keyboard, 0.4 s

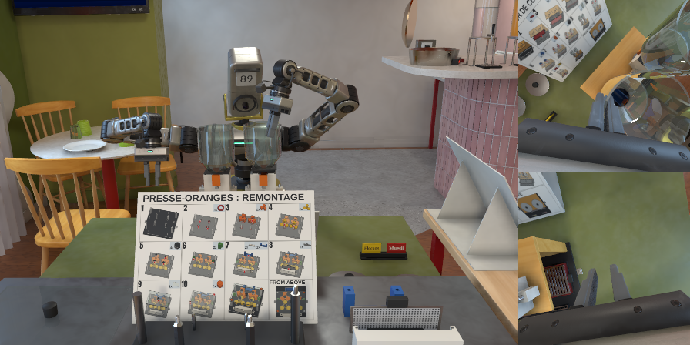R -377 540 1541, -1 96 -30, -100 0 3, 22. L 29 365 1498, -25 95 -18, -46 4 89, 4. Base. Camera 762, -1 31 95, 100 2 0

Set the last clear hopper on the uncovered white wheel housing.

L> a1 f2 w2 k1 x4
